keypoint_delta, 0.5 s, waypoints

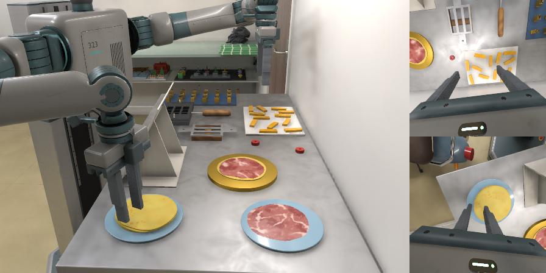R -162 421 585, 3 100 4, 46 -5 89, 36. L 189 291 1136, 0 100 0, 1 0 100, 113. Camera 478, -1 41 91, 100 2 0

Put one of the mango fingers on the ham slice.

R500500500 L513535497444501480558500520
